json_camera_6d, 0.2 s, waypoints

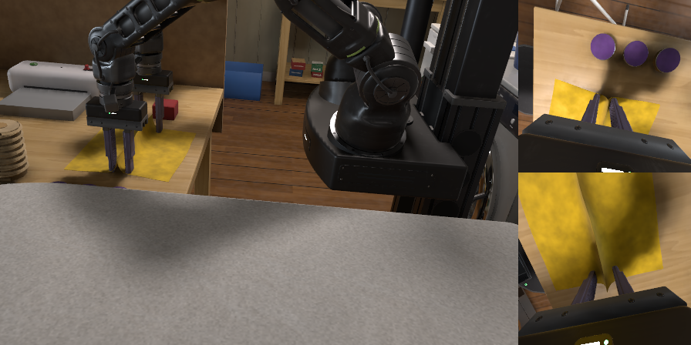R -277 -118 1209, -7 88 47, -99 -11 4, 36. L -295 -15 1016, -7 87 48, -99 -10 4, 24. Camera 509, 7 -88 -48
{"right": {"position": [-0.277, -0.118, 1.209], "rotation": [-0.088, 0.469, -0.879, -0.993, -0.105, 0.043], "gripper": 0.036}, "left": {"position": [-0.295, -0.015, 1.016], "rotation": [-0.084, 0.474, -0.877, -0.994, -0.105, 0.038], "gripper": 0.024}}

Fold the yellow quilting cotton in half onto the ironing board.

{"right": {"position": [-0.277, -0.120, 1.207], "rotation": [-0.080, 0.472, -0.878, -0.994, -0.104, 0.035], "gripper": 0.000}, "left": {"position": [-0.294, -0.016, 1.015], "rotation": [-0.080, 0.479, -0.874, -0.994, -0.101, 0.036], "gripper": 0.000}}
